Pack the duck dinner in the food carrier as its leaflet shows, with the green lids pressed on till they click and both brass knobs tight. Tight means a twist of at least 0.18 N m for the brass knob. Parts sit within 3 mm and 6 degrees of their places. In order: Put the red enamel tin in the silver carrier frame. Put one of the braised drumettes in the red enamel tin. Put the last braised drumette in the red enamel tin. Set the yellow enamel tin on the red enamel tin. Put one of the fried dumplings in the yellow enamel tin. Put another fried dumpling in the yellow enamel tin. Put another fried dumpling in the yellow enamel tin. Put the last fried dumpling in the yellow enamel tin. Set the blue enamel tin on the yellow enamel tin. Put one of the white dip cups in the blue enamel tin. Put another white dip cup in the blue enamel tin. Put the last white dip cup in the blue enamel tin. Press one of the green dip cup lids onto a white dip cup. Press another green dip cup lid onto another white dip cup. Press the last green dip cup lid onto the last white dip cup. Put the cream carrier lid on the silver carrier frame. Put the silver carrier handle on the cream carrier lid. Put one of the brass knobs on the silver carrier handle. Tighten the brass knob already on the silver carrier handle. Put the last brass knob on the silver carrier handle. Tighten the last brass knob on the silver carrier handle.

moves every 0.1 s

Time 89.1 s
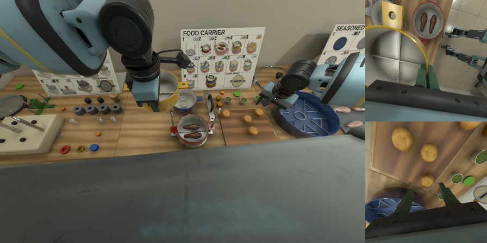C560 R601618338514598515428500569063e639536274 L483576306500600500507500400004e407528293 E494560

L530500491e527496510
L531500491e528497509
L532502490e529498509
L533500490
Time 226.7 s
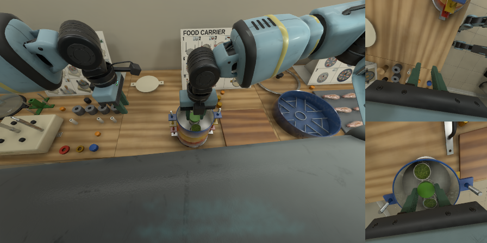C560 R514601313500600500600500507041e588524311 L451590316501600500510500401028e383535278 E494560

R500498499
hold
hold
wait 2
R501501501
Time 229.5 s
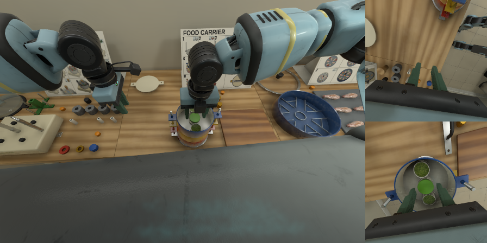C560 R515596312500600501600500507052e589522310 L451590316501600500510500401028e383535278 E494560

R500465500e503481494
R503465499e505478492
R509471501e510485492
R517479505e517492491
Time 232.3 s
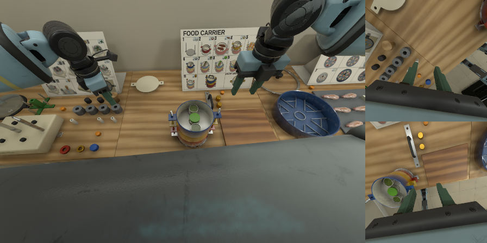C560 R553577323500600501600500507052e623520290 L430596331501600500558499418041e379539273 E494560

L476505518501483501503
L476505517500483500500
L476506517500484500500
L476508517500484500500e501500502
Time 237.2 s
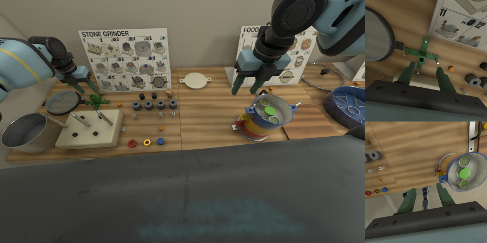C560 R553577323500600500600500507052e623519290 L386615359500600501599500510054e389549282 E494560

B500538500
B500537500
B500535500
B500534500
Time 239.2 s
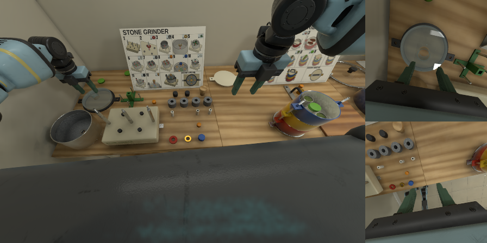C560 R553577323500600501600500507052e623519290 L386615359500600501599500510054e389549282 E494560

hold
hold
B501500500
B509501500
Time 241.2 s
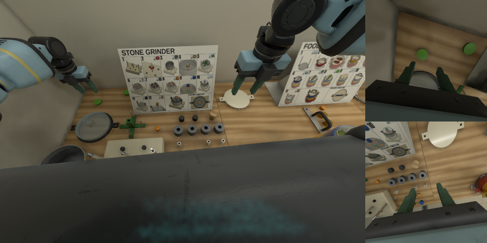C560 R553577323500600500600500507052e623519290 L386615359500600501599500510054e389549282 E494560

hold
hold
hold
L497505501
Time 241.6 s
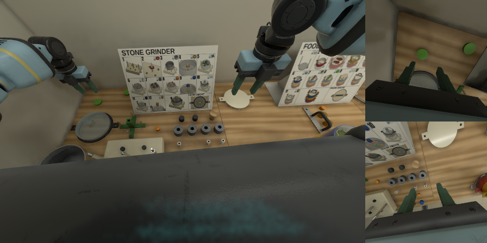C560 R553577323500600500600500507052e623519290 L386615359500600501599500510054e388549282 E494560

L495510501
L492516502
L490520502499499500500
L492525502
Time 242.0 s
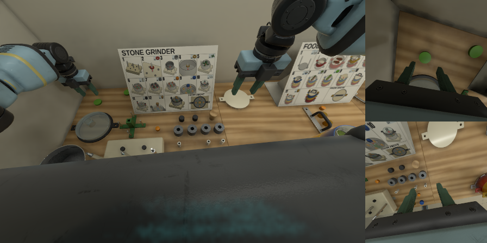C560 R553577323500600501600500507052e623519290 L382621359500600500599500511054e392552284 E494560

L496527501
L498527500
L498525501
L500520501
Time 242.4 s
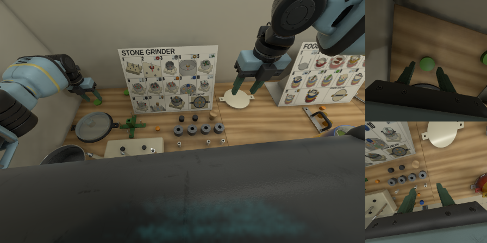C560 R553577323500600501600500507052e623519290 L381633360500600500599500511054e399559287 E494560

L500513500
L500507500
hold
hold
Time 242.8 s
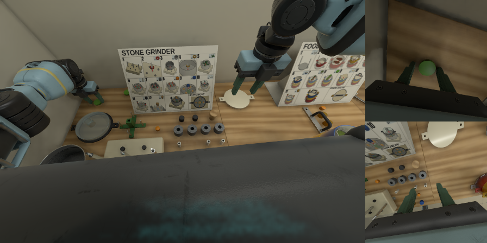C560 R553577323500600501600500507052e623519290 L381637360500600500599500511054e402561289 E494560

hold
L500500500
L501501500
L501502500
L502502501
L501502501
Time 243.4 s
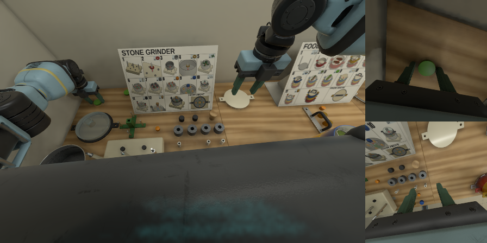C560 R553577323500600501600500507052e623519290 L382637360500600500599500511054e402561289 E494560

L501501500
hold
hold
hold
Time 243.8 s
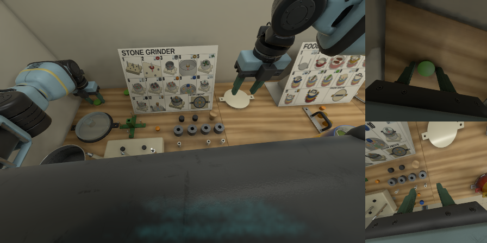C560 R553577323500600501600500507052e623519290 L382637360500600500599500511054e402561289 E494560

L500500500500500500460
L500500500500500500460
L500500500500500500460
L500500500500500500490
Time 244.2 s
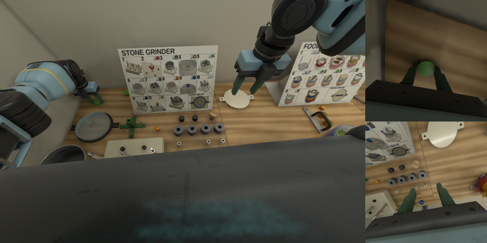C560 R553577323500600501600500507052e623519290 L382637360500600500599500511041e402561289 E494560

L500500500500500500490
L500500500500500500490
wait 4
L501495501
L502489501
L502481500
L501476500
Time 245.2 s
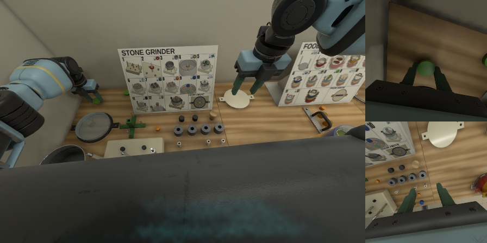C560 R553577323500600500600500507052e623519290 L382633360500600500599500511041e398559287 E494560

L502472499
L505471498e484481493
L506472498
L506475498
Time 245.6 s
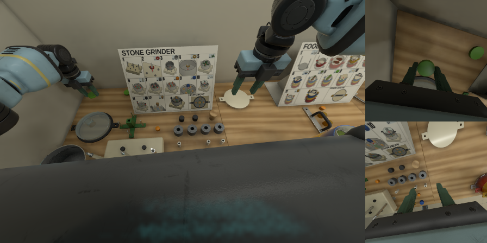C560 R553577323500600501600500507052e623519290 L384622360500600500599500511041e392552284 E494560

L504482498
L503487499
L501494500
hold
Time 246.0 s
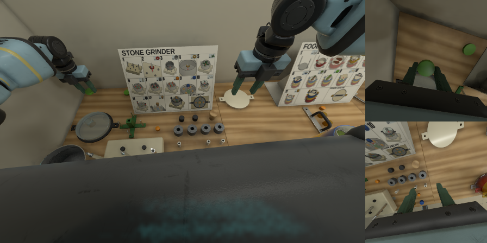C560 R553577323500600500600500507052e623519290 L385615359500600500599500511041e390549283 E494560

hold
hold
B497499500
B487494500
L501499499 B474488500
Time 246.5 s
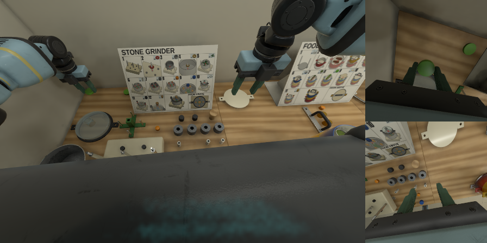C560 R553577323500600500600500507052e624519289 L386616359500600499599500511041e391549282 E494560

B462483499
B452479499
B446476499
B445476500
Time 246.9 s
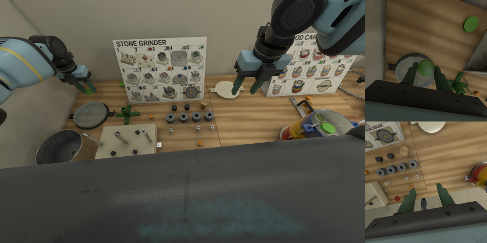C560 R553577323500600500600500507052e623519290 L385615359500600500599500511041e390549283 E494560

B448477499
B454479499
B464483499
B476489500
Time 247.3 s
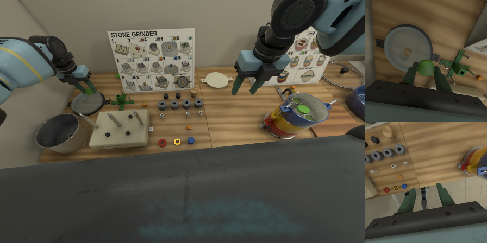C560 R553577323500600501600500507052e622520291 L385614360500600500599500511041e389549284 E494560

B489495500
B498498500
B501497500
B501494500
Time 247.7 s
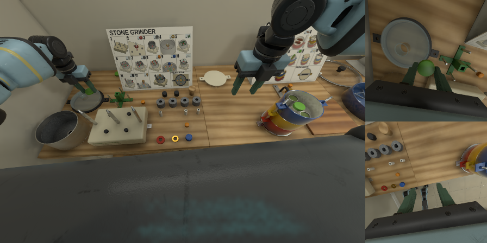C560 R553577323500600500600500507052e624519290 L386615359500600500599500511041e390549283 E494560

B500490500
B499486500
B499482501
B500480501
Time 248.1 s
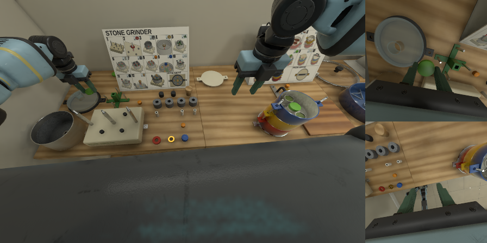C560 R553577323500600501600500507052e623519290 L386615359500600500599500511041e390549283 E494560

B500477500
B500475500
B500473501
B500470501
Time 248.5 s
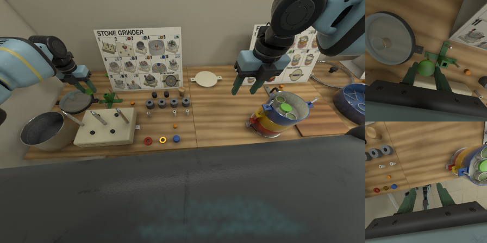C560 R553577323500600501600500507052e623519290 L385615359500600500599500511041e390549283 E494560

L500500500 B500468500
B500466500
B500465501
B500464501
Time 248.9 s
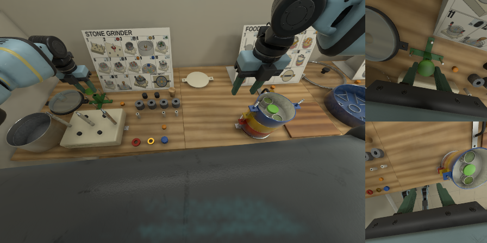C560 R553577323500600501600500507052e623519290 L385615359500600500599500511041e390549283 E494560

B500462501
B500461501
B500461501
B500461500
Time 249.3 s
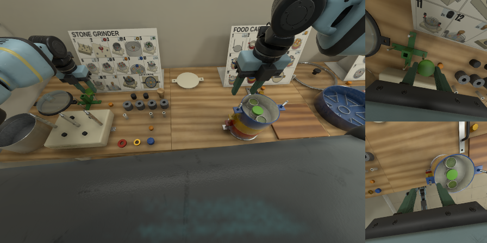C560 R553577323500600501600500507052e625519290 L385615359500600500599500511041e392549283 E494560

B500460500
B500460501
B500461501
B500463501
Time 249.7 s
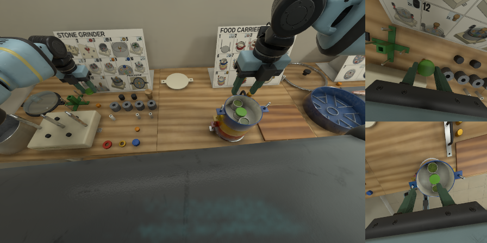C560 R553577323500600500600500507052e623519290 L385615359500600500599500511041e390549283 E494560

B500463501
B500465501
B500466500
B500468500
